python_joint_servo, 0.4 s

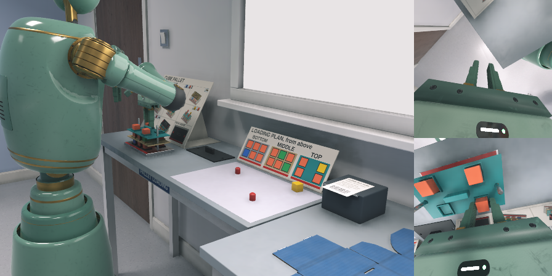R joints 73 -2 -75 92 110 -132 -45, 410 78 94, 0 0 -100, 0 100 0, 31. L joints 96 84 -88 121 121 -105 20, 402 401 156, 1 0 -100, -77 -64 -1, 20. Torso joints 254. Base. Camera -283 -1366 441, 55 80 -25, 83 -56 0
right.servo_j([1.277, -0.035, -1.316, 1.608, 1.922, -2.311, -0.784])
right.gripper.move(0.031)
left.servo_j([1.672, 1.468, -1.529, 2.106, 2.110, -1.838, 0.347])
left.gripper.move(0.020)
torso.move(0.254)
base.move(0.000, 0.000, 0.000)

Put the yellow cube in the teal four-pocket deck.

right.servo_j([1.370, 0.037, -1.319, 1.700, 2.048, -2.322, -0.713])
left.servo_j([1.672, 1.467, -1.529, 2.106, 2.110, -1.839, 0.349])
